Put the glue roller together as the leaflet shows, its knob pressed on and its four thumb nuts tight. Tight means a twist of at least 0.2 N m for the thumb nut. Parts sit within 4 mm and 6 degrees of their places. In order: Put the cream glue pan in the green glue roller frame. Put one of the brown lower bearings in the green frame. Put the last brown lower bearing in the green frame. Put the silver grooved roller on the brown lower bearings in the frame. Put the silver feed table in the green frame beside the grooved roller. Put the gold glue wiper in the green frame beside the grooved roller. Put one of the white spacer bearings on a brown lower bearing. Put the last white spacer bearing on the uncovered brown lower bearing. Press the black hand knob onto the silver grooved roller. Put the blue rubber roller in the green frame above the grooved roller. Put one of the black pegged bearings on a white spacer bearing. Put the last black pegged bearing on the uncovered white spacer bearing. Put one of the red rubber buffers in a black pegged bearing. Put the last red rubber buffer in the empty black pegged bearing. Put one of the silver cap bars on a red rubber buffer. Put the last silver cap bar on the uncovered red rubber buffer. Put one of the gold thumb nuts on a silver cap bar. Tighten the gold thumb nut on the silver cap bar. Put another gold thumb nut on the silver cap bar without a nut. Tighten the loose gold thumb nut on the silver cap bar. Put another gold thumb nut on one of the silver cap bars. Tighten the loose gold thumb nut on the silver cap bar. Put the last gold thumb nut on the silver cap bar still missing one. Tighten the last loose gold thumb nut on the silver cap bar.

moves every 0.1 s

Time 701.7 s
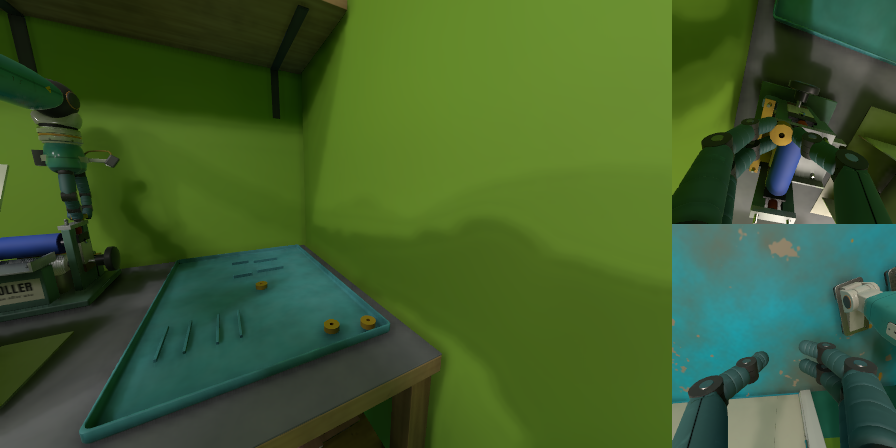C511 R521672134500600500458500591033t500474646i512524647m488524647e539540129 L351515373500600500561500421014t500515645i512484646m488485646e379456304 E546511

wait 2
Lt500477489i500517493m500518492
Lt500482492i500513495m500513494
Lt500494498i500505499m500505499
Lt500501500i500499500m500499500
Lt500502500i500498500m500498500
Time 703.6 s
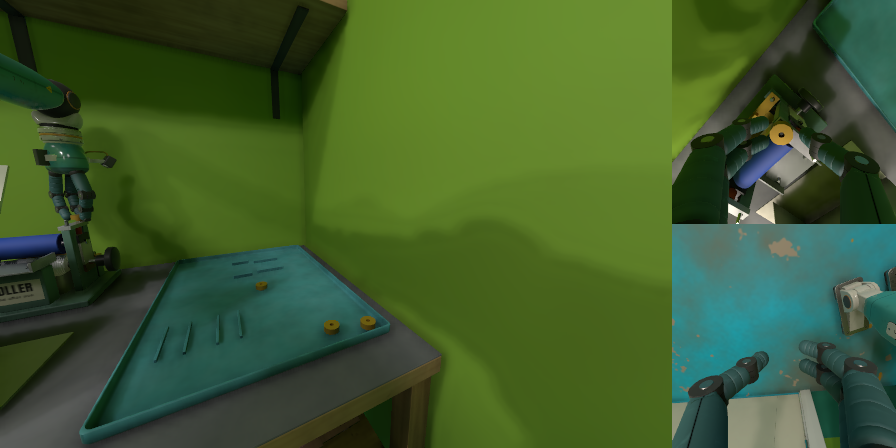C511 R522672135500600500458500591033t500474646i512524647m488524647e539541129 L351515373500600500596500474033t500525646i512475647m488476646e379456304 E546511

L500500501500443500500
L500500502500443500500e502499502
L500500502500442500500
L500500502500442500500
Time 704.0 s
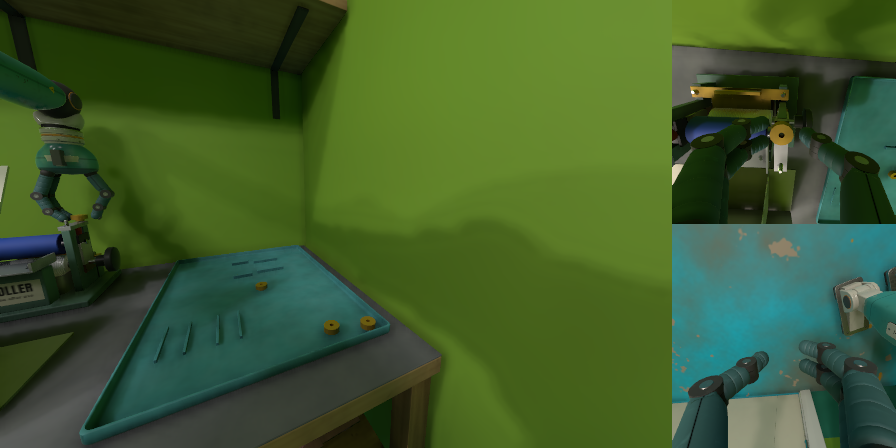C511 R521672135500600500458500591033t500474646i512524647m488524647e538541129 L351515374500600500583500556033t500526646i512475647m488476646e380454305 E546511

L499500501500443500500e502499502
L499499500500443500500
L499499499500442500500
L499500500500442500500e500498500
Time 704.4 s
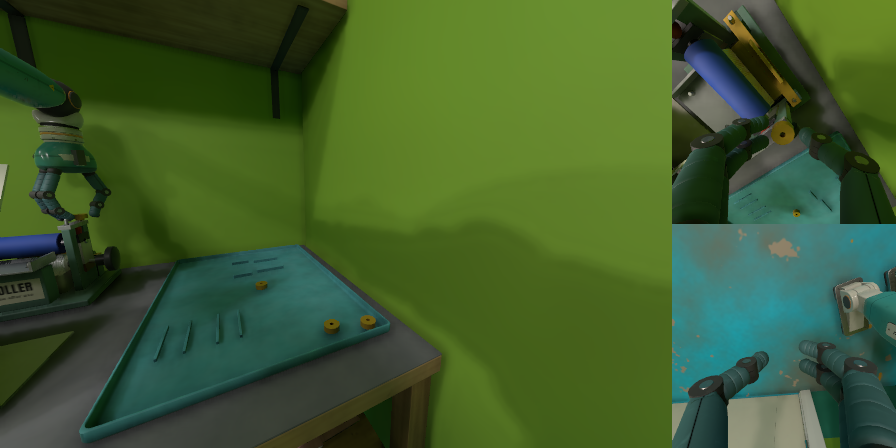C511 R521672135500600500458500591033t500474646i512524647m488524647e539541129 L351514374500600500511500599033t500526646i512475647m488476646e380453306 E546511

L499501501500443500500
L499500500500443500500
L499500500500442500500
L499500499500443500500e500501500
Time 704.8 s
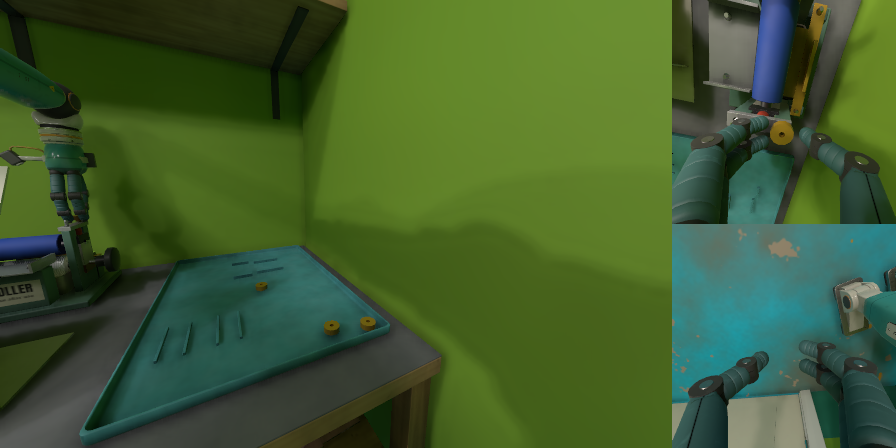C511 R521672135500600500458500591033t500474646i512524647m488524647e538541130 L350515374500600500432500573033t500526646i512475647m488476646e381452306 E546511

L499500499500443500500
L500500499500442500500
L500499499500442500500
L500499499500443499500
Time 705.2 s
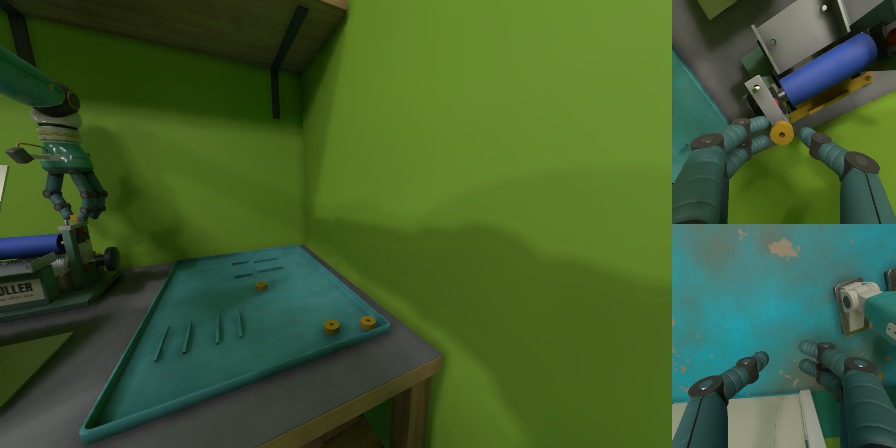C511 R521672134500600500458500591033t500474646i512524647m488524647e538541129 L350514374500600500400500496033t500526646i512475647m488476646e381451306 E546511

L500500499500443499500e500499499
L500500499500443500500
L500500499500442500500
L501500499500442500500e500498499
